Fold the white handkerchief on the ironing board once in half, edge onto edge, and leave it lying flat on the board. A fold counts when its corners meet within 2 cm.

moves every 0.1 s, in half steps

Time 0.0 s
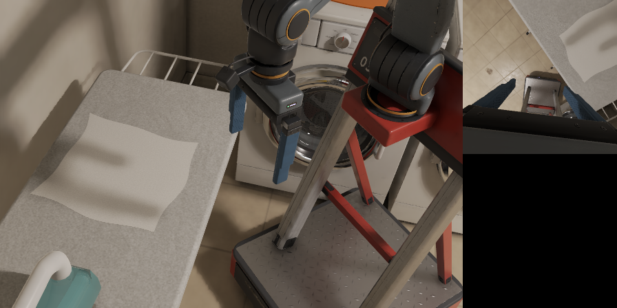C545 R525679420500600500447499584128e600578490

hold
R498506502503498504500
R492518503507496507500
R487534508512490512500
R480550512518486519500
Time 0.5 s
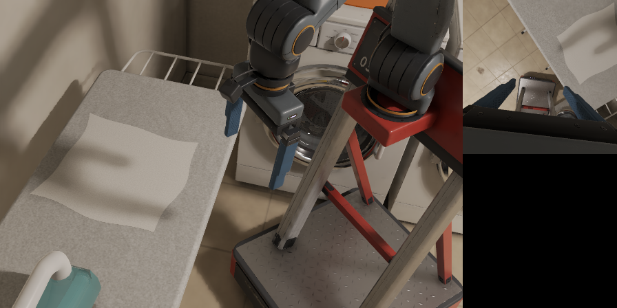C545 R523684422493600507442490581128e599578488

R476558516522484523500
R474560517522484523500
R473560517523482524500
R473560517523482524500
R471560519523484524500
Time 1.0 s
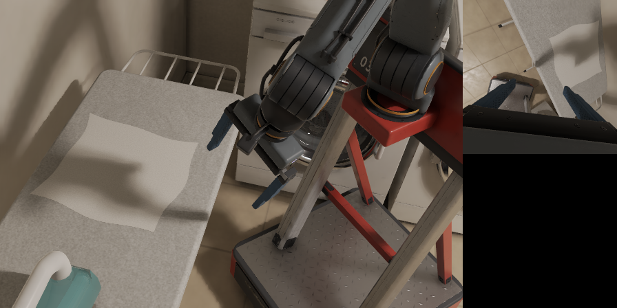C545 R516700426470592524436461566128e595580481

R469558520523484524500
R469556520522482523500
R467556522522482523500
R467554522523482524500
R467552522523484524500
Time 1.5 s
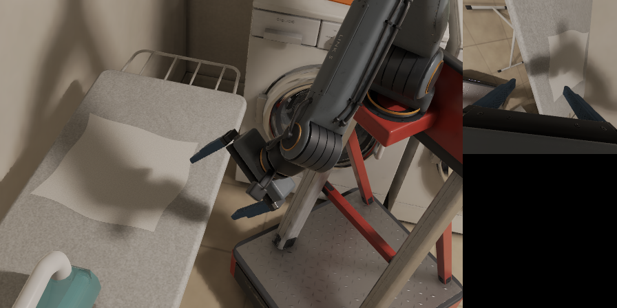C545 R508715432447577536438436545128e589584469

R465550522523484524500
R465550522523482524500
R466546524523482524500
R466542524523484524500
R467540520518486519500
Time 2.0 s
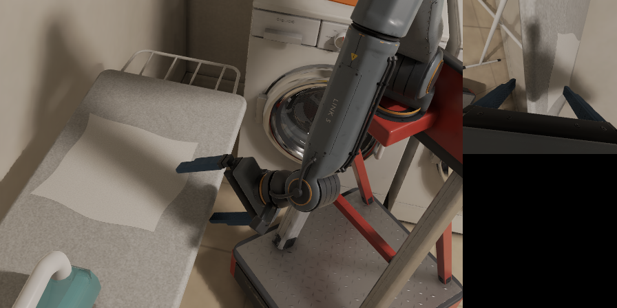C545 R498728438427555540449417521128e579593452

R470536515513488514500
R474530513508492509500
R479524510
R485514507
hold
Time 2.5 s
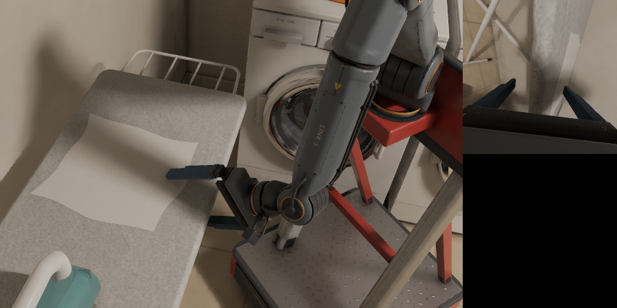C545 R493734440422550538452413515128e572601445

hold
hold
R500502500
R500508500502502500500
R500510498
R502512498
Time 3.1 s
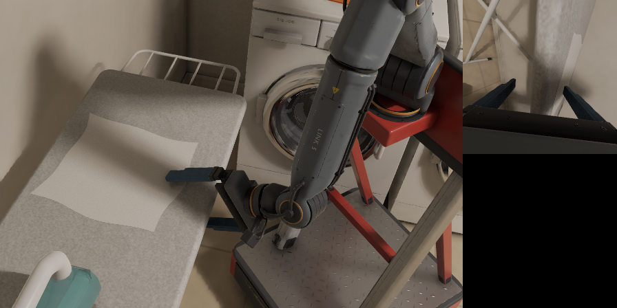C545 R493736440423550540452413515128e571602444

R502510500
R500512500
R500512500
R500500500
hold
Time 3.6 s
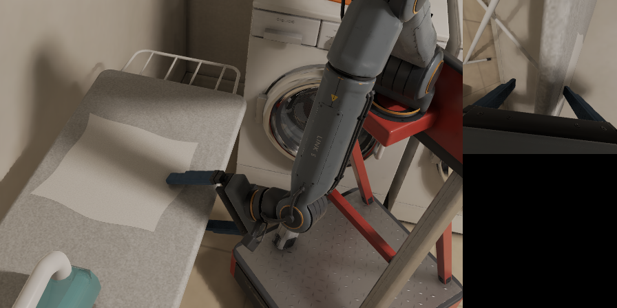C545 R493737440422548540453413515128e570603442

hold
hold
hold
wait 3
R500502500
R508502497500498500500
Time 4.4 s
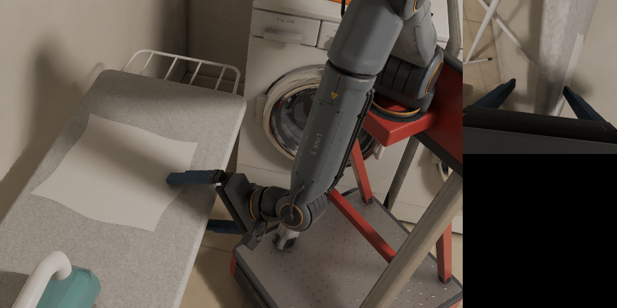C545 R493737440422549540452413515128e570603443

R517502493
R533502490
R544502486
R552502485
R554502484
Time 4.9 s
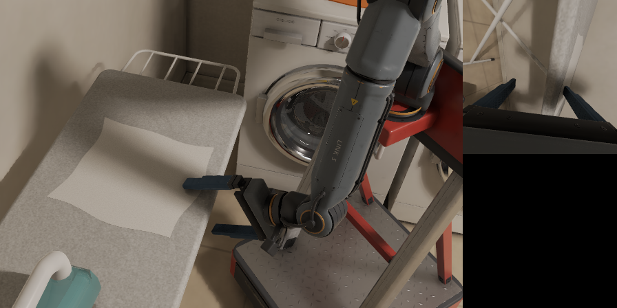C545 R502737437422549539453413514128e576602440

R554502484
R552504485
R544502486500500498500
R535502490
R522502496
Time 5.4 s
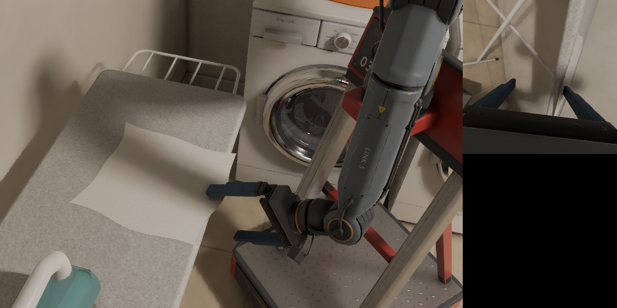C545 R514737433422549539453413514128e583602437

R510502498
hold
hold
hold
R501492504501504504500
R502486512501506508482
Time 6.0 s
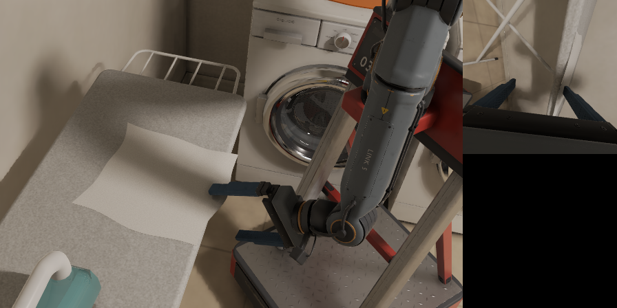C545 R515736434421547540455412515128e584602437

R501482530505506515500
R500480547508502523460
R499476555511500527460
R500468557510500525460
R498468545507500519460
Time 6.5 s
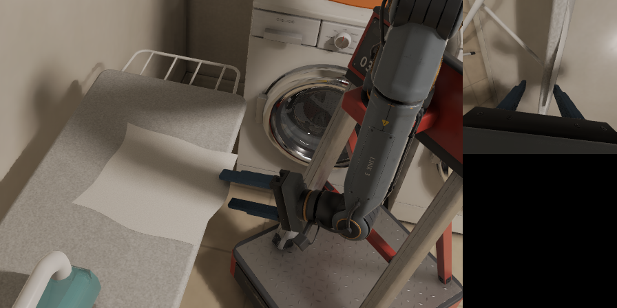C545 R515730446415528544473404509063e583605433

R497470531505500515460
R497472515503500508465
R495474507502502502467
R494478503
R494488503500500500500
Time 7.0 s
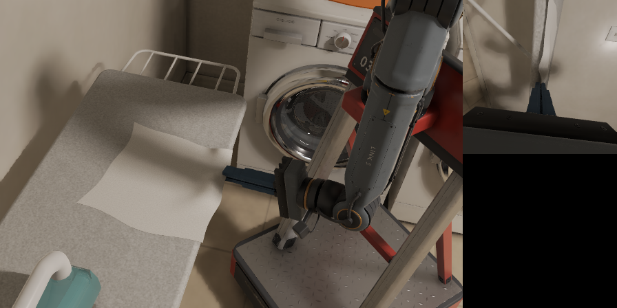C545 R514722449413522545478403507002e584603436

R496494501
R498498500
hold
hold
hold
R498498500500500490500
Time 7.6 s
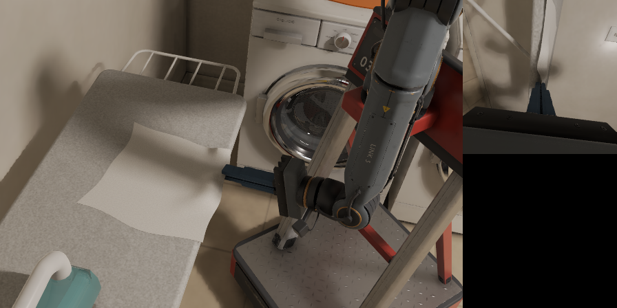C545 R513722449413523544478403507002e584602437

R498494498499500480500
R498492500499500472500
R498494498500500465500
R498496500501500461500
R498496500501500459500
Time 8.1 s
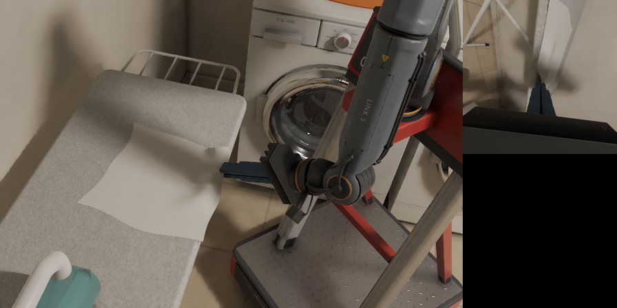C545 R513720449424547545450414507002e587591453

R498494500499500460500
R496494501499500460500
R496494499501500461500
R496494499501500461500
R496494499499500462500
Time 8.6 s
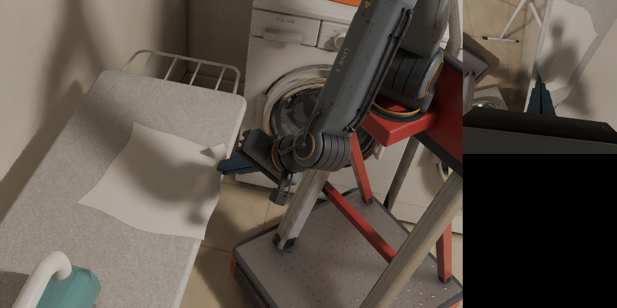C545 R512719449446571545423437507002e588584468

R494494501499500462500
R494496499501500461500
R492494499501500461500
R492494499501500459500
R490494500501500459500
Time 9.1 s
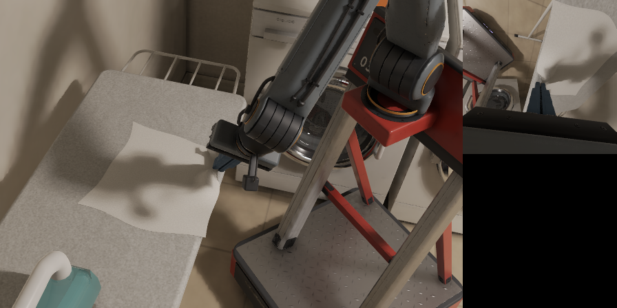C545 R510717449472584546407465507002e584584472

R487494498501498461500
R484492499501498461500
R482492499499500462500
R476492500499500462500
R465490500500500464500
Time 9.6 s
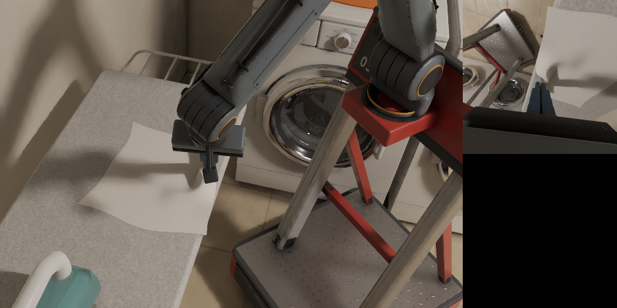C545 R504715449506589546400504506002e571589469

R453488500500502465500
R446488503497504474500
R440490504495506483500
R436492507492508489500
R433496512489510496500
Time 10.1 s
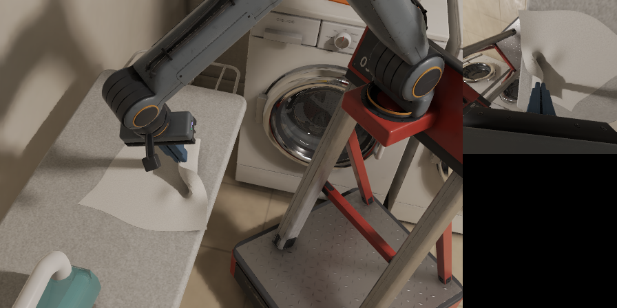C545 R491713450525588542403523510002e554600467

R434498518487512504500
R434498520486514513500
R435498526487514517500
R438500531487516517500
R439502535485516519500
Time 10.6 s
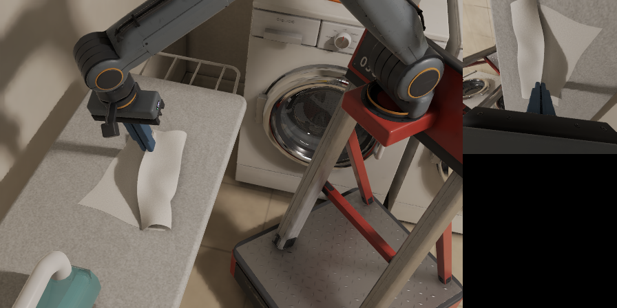C545 R472712457520595526403515521002e548602473

R442506539485516519500
R448508540487514520500
R454510540489512520500
R465508534493510517500
R474508527494508513500
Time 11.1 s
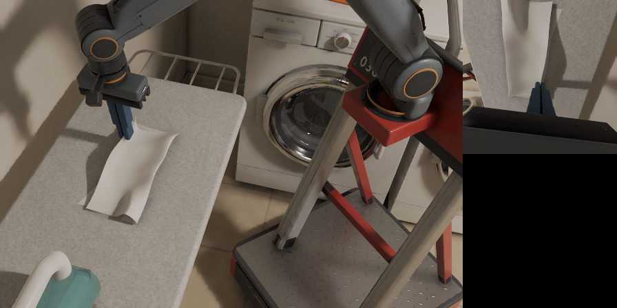C545 R460715467507599514405502531002e548600482

R486504515
hold
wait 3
R500500500
hold
hold
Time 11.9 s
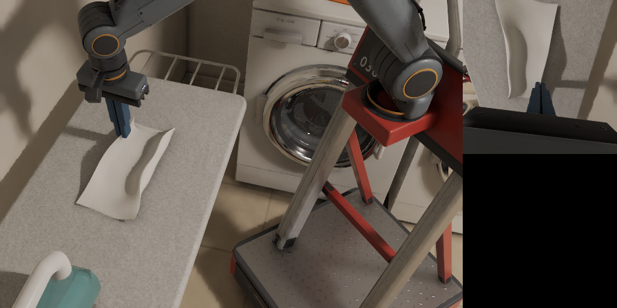C545 R459715468505599513405500532002e548599483

R501500506500506500500
R502500512500508500500
R502500514500510500500
R502500512500510500500
R501500508
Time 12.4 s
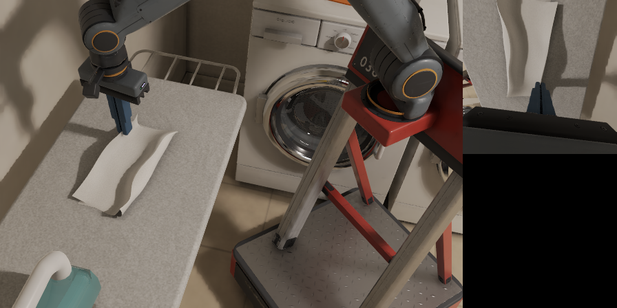C545 R459715471506599513408501539002e548599484

hold
hold
hold
R502500500500500500538
hold
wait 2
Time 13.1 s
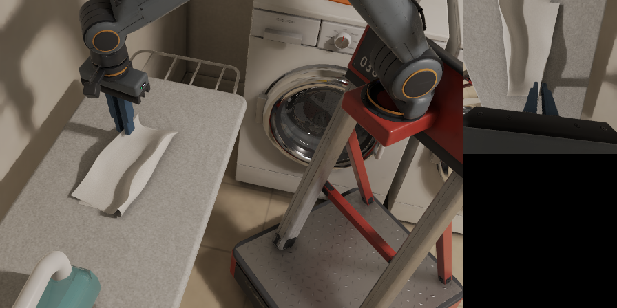C545 R459715471506599513408501539021e548599484

hold
hold
R500496500
R500484500
R502466500
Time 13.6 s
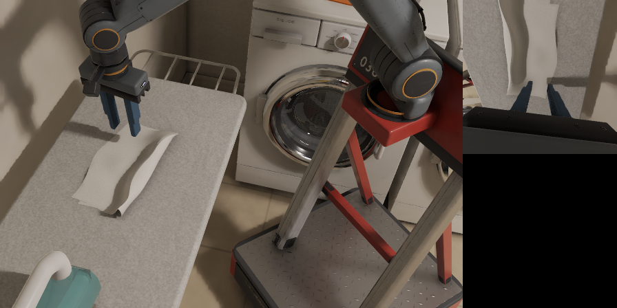C545 R459714471506599513408501539040e549598484

R510446496
R519430493
R531424491
R539426489
R548434485
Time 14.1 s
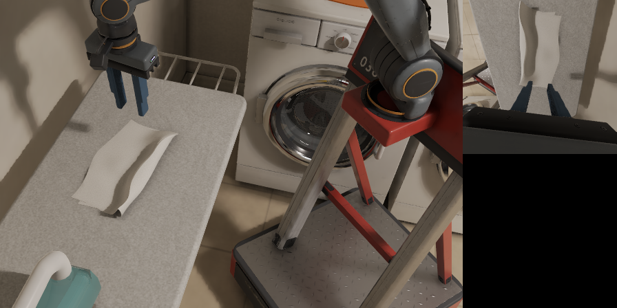C545 R465696469505599513408500539040e559592486

R553440480
R553450480
R550460483
R542470486
R530480489
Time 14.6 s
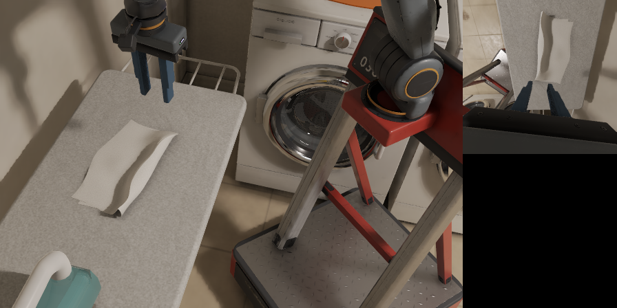C545 R477684464505599513408500539040e572585487

R515490495
hold
hold
hold
R488500488500500500460
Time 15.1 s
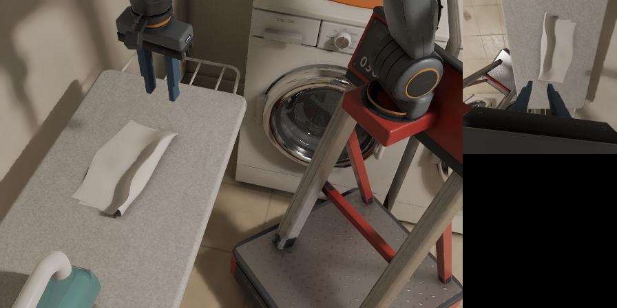C545 R480682463506599513408500539040e574585487

R473502472498498500500
R453506453496498501500
R439508442494498503500
R430516437494496503500
R432522439494496503500
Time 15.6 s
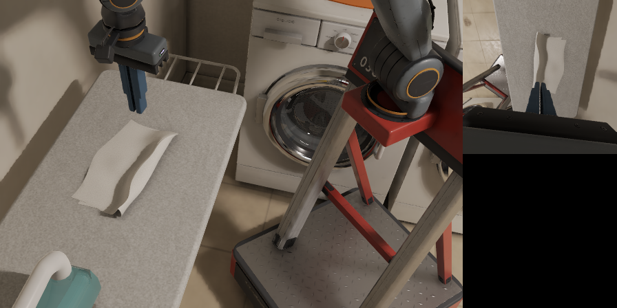C545 R468684451505599510407501537000e561591481

R434534438492496503500
R439544442492496503500
R442556449493496505500
R450566456493496505500
R461576464491496506500
